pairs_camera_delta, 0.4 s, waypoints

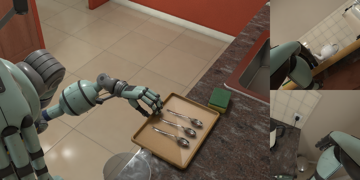R -156 82 420, -2 74 67, 55 56 -61, 96, tips 15 -12 123, 21 106 124, 4 106 125, -13 107 122. L 63 84 1071, 67 74 7, -50 37 78, 35, tips 15 -22 125, 21 -72 125, 4 -71 125, -12 -72 122. Camera 787, 2 -74 -67

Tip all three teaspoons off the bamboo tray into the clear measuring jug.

R: position x=+0 y=+0 z=+0 | L: position x=+3 y=+2 z=+0 rotation rx=-3.3 ry=+2.3 rz=-4.9 grip=-1 thumb thumb_x=+0 thumb_y=+0 thumb_z=+0 index index_x=+0 index_y=+0 index_z=+0 middle middle_x=+0 middle_y=+0 middle_z=+0 ring ring_x=+0 ring_y=+0 ring_z=+0
